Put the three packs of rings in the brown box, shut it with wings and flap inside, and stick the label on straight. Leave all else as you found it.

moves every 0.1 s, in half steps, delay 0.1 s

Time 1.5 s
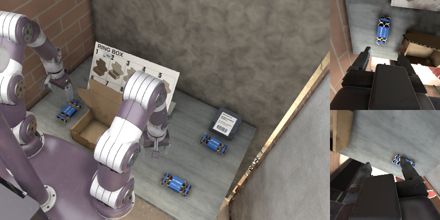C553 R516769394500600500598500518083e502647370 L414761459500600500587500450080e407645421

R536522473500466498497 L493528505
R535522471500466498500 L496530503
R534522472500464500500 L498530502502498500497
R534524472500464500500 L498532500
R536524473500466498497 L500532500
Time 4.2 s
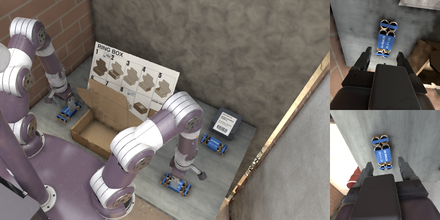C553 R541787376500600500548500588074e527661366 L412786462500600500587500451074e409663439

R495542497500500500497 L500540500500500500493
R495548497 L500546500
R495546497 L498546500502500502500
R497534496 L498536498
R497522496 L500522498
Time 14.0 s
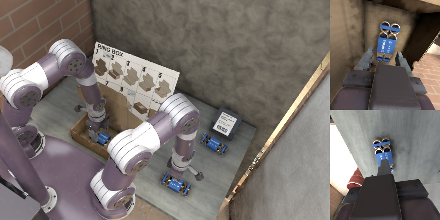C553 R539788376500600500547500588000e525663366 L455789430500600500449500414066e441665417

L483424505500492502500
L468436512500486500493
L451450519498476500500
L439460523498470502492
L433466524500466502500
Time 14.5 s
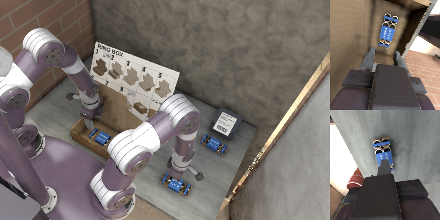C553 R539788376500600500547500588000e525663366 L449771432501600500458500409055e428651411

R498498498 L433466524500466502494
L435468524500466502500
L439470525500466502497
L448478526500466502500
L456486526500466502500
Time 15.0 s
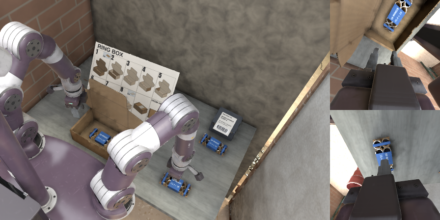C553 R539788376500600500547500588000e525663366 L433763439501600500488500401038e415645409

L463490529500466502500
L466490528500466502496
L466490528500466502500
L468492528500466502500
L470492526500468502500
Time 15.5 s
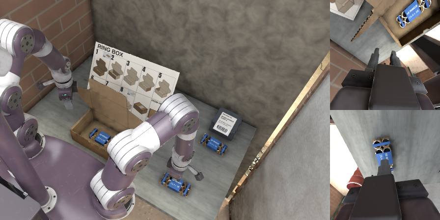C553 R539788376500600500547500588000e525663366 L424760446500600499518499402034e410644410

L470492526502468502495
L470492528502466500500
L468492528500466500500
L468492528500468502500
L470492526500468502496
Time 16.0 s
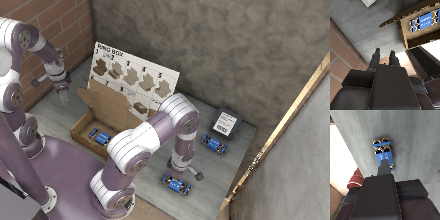C553 R539788376500600500547500588000e525663366 L417758453500600500545500410029e407645413

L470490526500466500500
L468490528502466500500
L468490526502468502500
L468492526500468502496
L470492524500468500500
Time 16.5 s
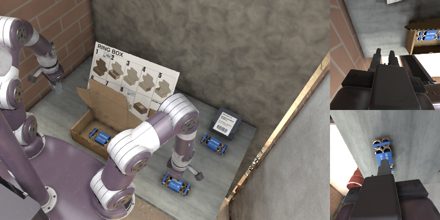C553 R539788376500600500547500588000e525663366 L408756461500600500571500430025e404645417

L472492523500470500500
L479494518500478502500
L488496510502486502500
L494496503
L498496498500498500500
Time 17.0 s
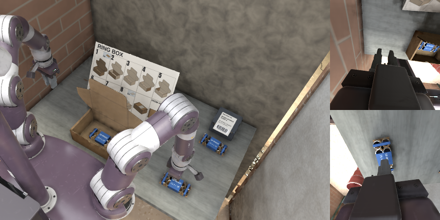C553 R538788376500600500547500588000e525663366 L402755467500600500586500448021e401646419

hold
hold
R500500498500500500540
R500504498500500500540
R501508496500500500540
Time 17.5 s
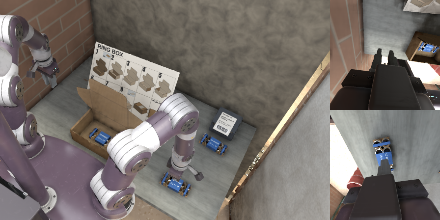C553 R539788376500600500547500588000e525663366 L402754467500600499586500449021e401646419

R501512494500500500539
R501512494500502500500
R501512494
R501510496
R501506496
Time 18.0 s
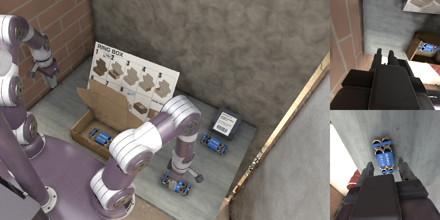C553 R539791375500600500548500588070e527666367 L402754467500600499586500449021e401646419

R501506496
R499510496
R499520496
R499526496500500500497
R497528496e502530502 Le500498500
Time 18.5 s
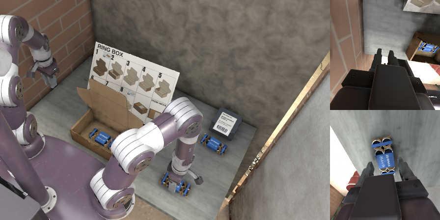C553 R539795375500600500548500588070e529669367 L402754467500600499586500449021e401646419

R498528498e498530498 Le500496500
R498520498e498522498 Le500496502
R500512498e498514500 Le500496502
hold
hold
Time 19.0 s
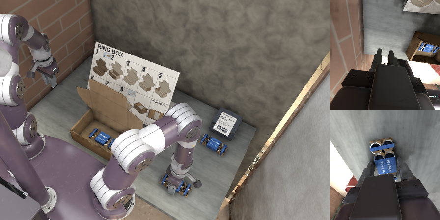C553 R539801375500600500548500588067e529675368 L402754467500600500586500449021e401646420

hold
R500500500500500500495
R500500502500500500460
R500500500500500500460
R500500500500500500490
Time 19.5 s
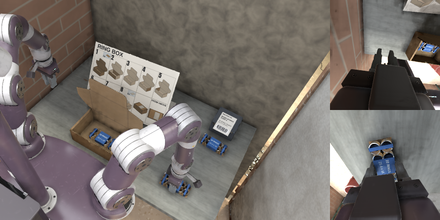C553 R539802375500600500548500588052e529675368 L402754467500600500586500449021e401646420

R500500498500500500490
R498500498500500500490
hold
hold
hold
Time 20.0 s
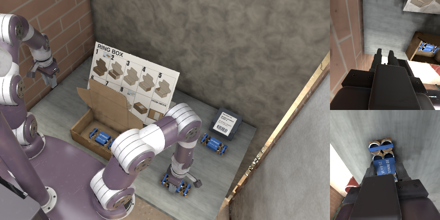C553 R539802375500600500548500588052e529675368 L402754467500600499586500449021e401646420

hold
R500496498
R500492498
R500486500
R500480500
R500476498
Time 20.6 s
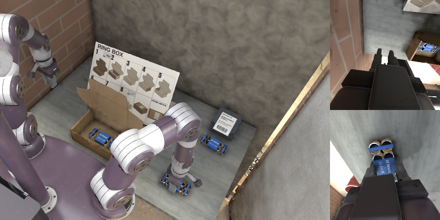C553 R539800375500600500548500588052e529674368 L402754467500600499586500449021e401646420

R498476498
R498476500
R498476502
R496476503
R492474503
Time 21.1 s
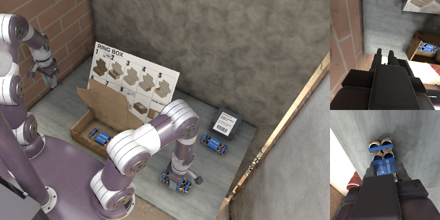C553 R539794375500600500548500588052e526669366 L402754467500600499586500449021e401646420

R485458507
R480442514
R477438518
R469444522
R458458528
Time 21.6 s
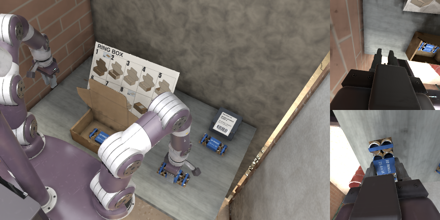C553 R535782379501600500548500588052e518660364 L402754467500600499586500449021e401646420

R447474532500502502500
R439484535
R436486538502502502500
R436486540502502502500
R438486542
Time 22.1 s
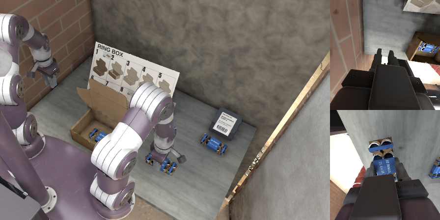C553 R520776388501600500549500587052e506654367 L402754467500600499586500449021e401646420

R438488540500502502500
R438490538
R438494538
R436498538
R434498540
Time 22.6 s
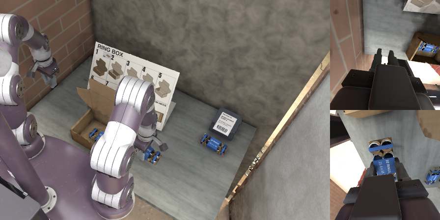C553 R506774397501600499551500586052e496653371 L402754467500600499586500449021e401646420

R434496540
R434498540
R434500538
R436500538
R436498538
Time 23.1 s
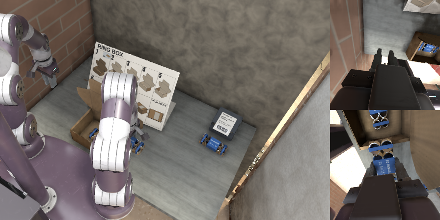C553 R487774409501600499551500586052e486654377 L402754467500600499586500449021e401646420

R436498538
R434498538
R436498538
R436498538
R438498538
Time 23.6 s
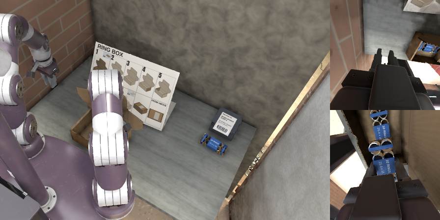C553 R470774419501600499551500586052e476657382 L402754467500600499586500449021e401646420

R440502537
R453518531
R467536522
R484552513
R493558507
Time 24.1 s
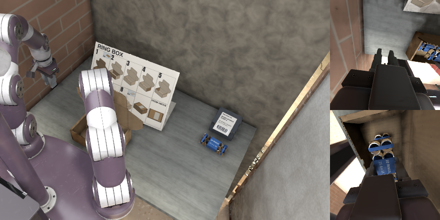C553 R458779428500600499550500586052e468664388 L401754467500600500586500449021e401646420

R498548500
R500530498
R502512498
hold
hold
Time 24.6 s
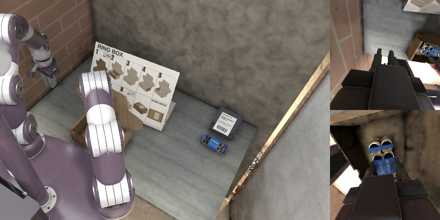C553 R457789428500600500550500586052e467671394 L402754467500600499586500449021e401646420

R500498498
hold
R500502498
R502508498
R501516496500502500500
R501520496
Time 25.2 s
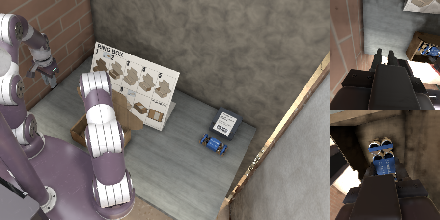C553 R457789428500600500550500586052e466672394 L402754467500600499586500449021e401646420

R501516496
R502510498502500500500
R500504498
hold
hold
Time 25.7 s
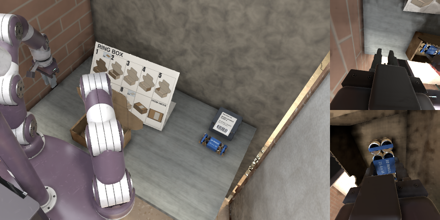C553 R457794428500600500551500586052e466675396 L402754467500600499586500449021e401646420

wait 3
R502496498
hold
hold
R501498496
hold
hold
R500500498
R500502498
R501504496
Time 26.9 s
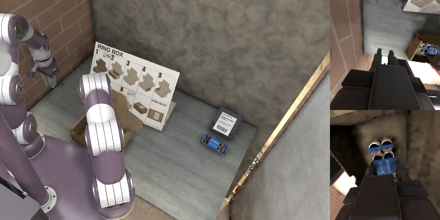C553 R457794428500600500551500586052e466675396 L402754467500600499586500449021e401646420

R501504496
R501504496
R500504498
R500504498
R502498498
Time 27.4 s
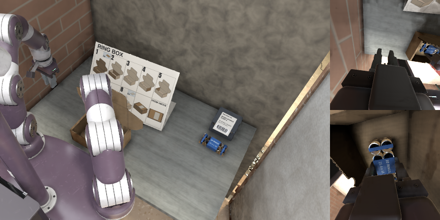C553 R457796428500600500551500586052e466677396 L402754467500600499586500449021e401646420

hold
hold
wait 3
R500498498500500500515
R499500496500500500514
hold
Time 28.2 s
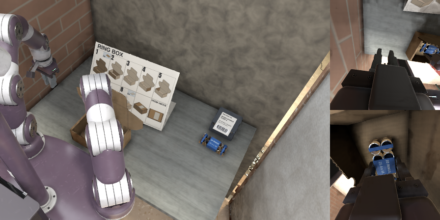C553 R458796428500600500551500586066e466677396 L402754467500600499586500449021e401646420

hold
hold
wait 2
R502484498
R501468496
R503446495
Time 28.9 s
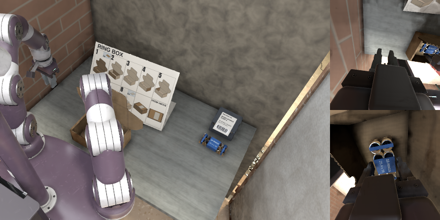C553 R458794428500600500551500586066e466676396 L402754467500600499586500449021e401646420

R505426493
R509416492
R518422487
R540444475
R561466465
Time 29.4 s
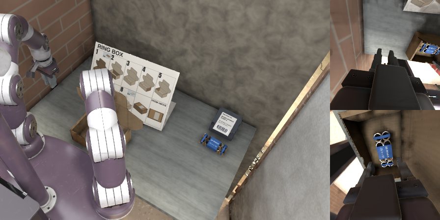C553 R461776426500600501551499586066e469662387 L401754467500600499586500449021e401646420

R574484458
R579494453
R580498449
R582496447
R584496446
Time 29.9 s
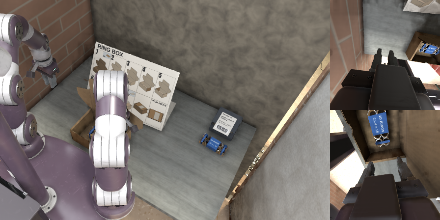C553 R478773416499600500551500586066e480655380 L402754467500600499586500449021e401646420

R584496448
R583498451
R583498453
R584500459
R587500464497500494500
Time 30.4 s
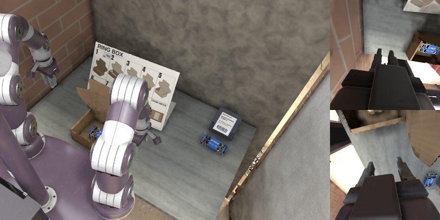C553 R502772403499600501551500586066e492652373 L402754467500600499586500449021e401646420

R592500481494500491500
R594498501494500489500
R596500513492500487500
R597500517491500485500
R597500517493500485500
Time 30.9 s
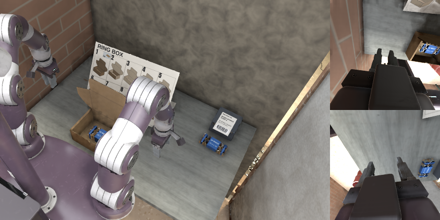C553 R523772401505600496551501586066e503654373 L402754467500600500586500449021e401646420

R595498520493500485500
R588498529491500483500
R581502542491502483500
R575504558491502483500
R569506567491502481500
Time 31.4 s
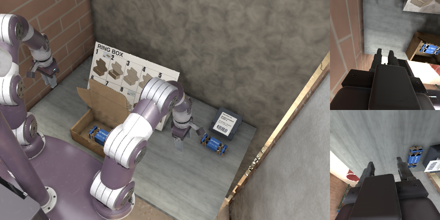C553 R548773410518598488552501585066e512662379 L402754467500600500586500449021e401646420

R563506570491504481500
R561506568493504483500
R560508564493502483500
R559508558493502483500
R547508544494502487500
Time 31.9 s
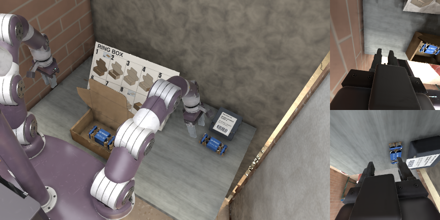C553 R565774428530593479555501584066e517677392 L402754467500600500586500449021e401646420

R531504527496502491500
R516502511e509506519 Le500504502
hold
hold
hold
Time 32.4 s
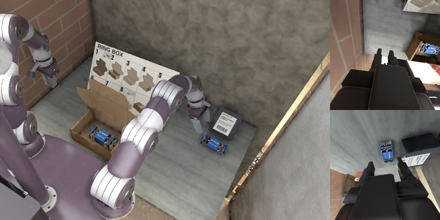C553 R570775434535591476556500583066e520684398 L402754467500600499586500449021e401646420

R502504500
R504514499500500498500
R510526498497500494500
R514534498497500492500
R513538496497500492500
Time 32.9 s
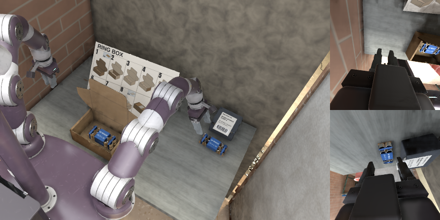C553 R572780434537589475556500583066e521688399 L402754467500600499586500449021e401646420

R515540491497500494500
R518540489
R520540486500498498500
R520540486
R520538486
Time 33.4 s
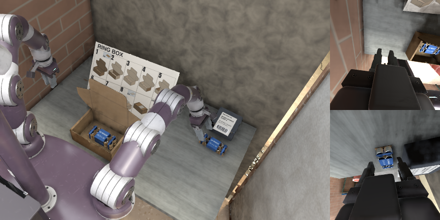C553 R576791432540588473555500583066e523697401 L402754467500600500586500449021e401646420

R520538486
R516534489
R511526492
R507516493
hold
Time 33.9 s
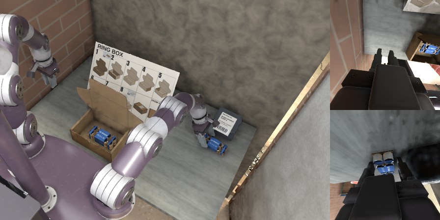C553 R581800430540588473555500583066e526706400 L402754467500600499586500449021e401646420

R500500498
hold
hold
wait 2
R498498498500502500494
R497498496500502500460
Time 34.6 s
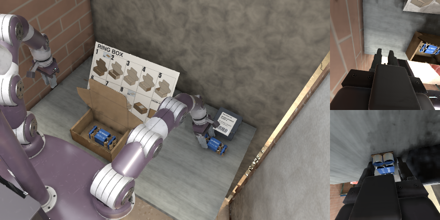C553 R581800429540588473555500583065e526707400 L402754467500600499586500449021e401646420

R497498496500500500460
R500498498500500500490
R500498498500500500490
R500498498500500500490
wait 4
R497494496
R495488495
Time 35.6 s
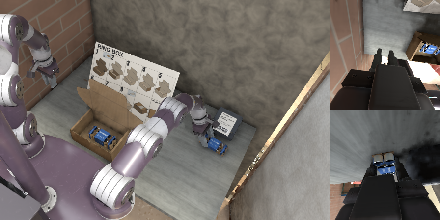C553 R581800429540587473556500583052e526707400 L402754467500600499586500449021e401646420

R493478493
R488474490
R485474484
R482476479
R480478477
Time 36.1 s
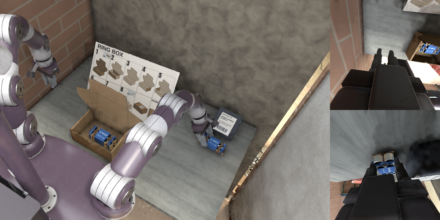C553 R579796427540588473556500583052e525700399 L402754467500600499586500449021e401646420

R479478473
R481478473
R479478473
R479478475
R482480477
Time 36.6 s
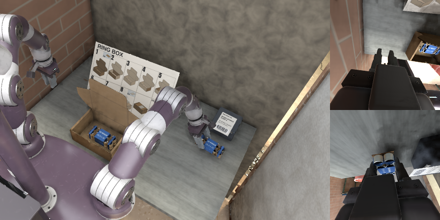C553 R573791421540588473556500583052e523690397 L402754467500600499586500449021e401646420

R487486482
R492490487
hold
hold
hold
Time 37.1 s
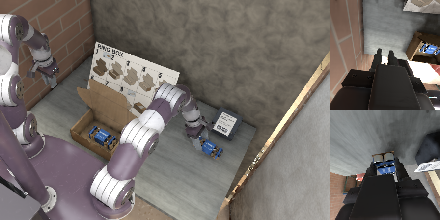C553 R570788418540588473556500583052e522685395 L402754467500600499586500449021e401646420

R494494491
R487488482502500500500
R476482470502498502500
R467476461
R461472454501498504500
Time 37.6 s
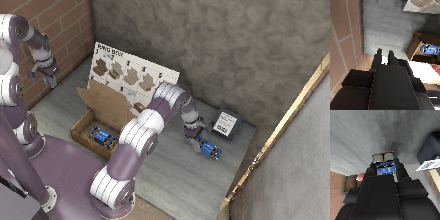C553 R568786415540588474555499583052e521681394 L402754467500600499586500449021e401646420

R459470454501496504500
R457468451503496506500
R456466449
R456466449501498504500
R455468451501498506500
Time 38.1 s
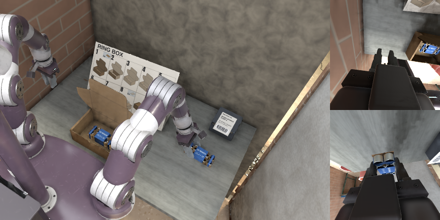C553 R557779403538590478553499585052e516667386 L402754467500600499586500449021e401646420

R451472456501498506500
R447478463501498506500
R440484472501500506500
R433488479503500506500
R430492482503500506500
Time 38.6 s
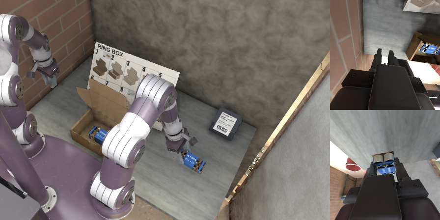C553 R546773393535592480551499586052e508657378 L402754467500600499586500449021e401646420

R430492482503500506500
R430492484503500508500
R431492488
R435494499501500506500
R438496515
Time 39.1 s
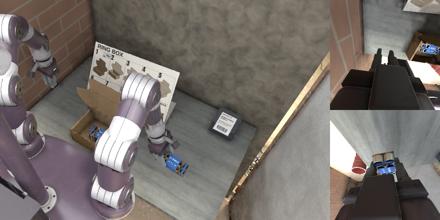C553 R526771389530594483551499586052e498652375 L402754467500600499586500449021e401646420

R440498529
R439500535
R440500537
R442500537
R442500537
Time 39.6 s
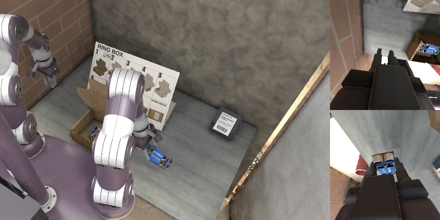C553 R510770396529594483551500586052e489652379 L402754467500600499586500449021e401646420

R440500537
R439500535502500502500
R441500535
R441500535500500502500
R441498535
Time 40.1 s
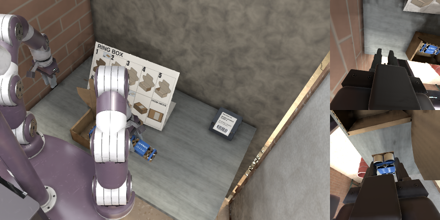C553 R496771405529594484551499586052e479654383 L402754467500600499586500449021e401646420

R441498535
R441498535
R439498535
R439500533
R441500533500500502500
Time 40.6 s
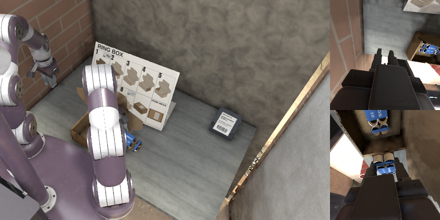C553 R479770415528594484551500586052e470658387 L402754467500600499586500449021e401646420

R441498533
R441498533502500502500
R439498533502500502500
R439500535
R441502535
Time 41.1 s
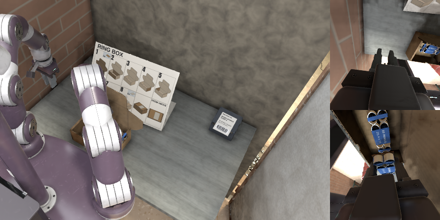C553 R463771424528595484551499586052e462663391 L402754467500600499586500449021e401646420

R456516526500500500500
R469530520500500498500
R482546511497500496500
R491552506497500496500
R496544501499500496500
